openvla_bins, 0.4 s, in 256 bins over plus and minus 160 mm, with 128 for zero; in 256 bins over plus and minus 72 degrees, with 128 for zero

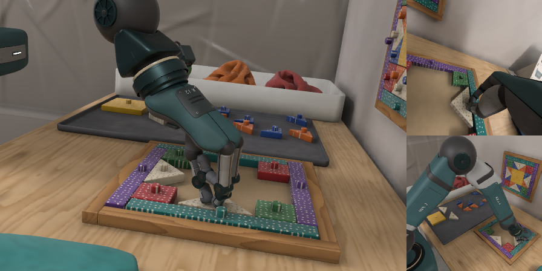R 10 73 498, 3 92 40, 73 25 -63, 0, tips 15 40 124, 16 55 125, 6 44 69. Base. Camera 1033, 9 -96 -28

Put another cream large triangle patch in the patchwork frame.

128 128 128 128 128 128 15 128 123 128 127 132 128 128 128 129 128 128 128
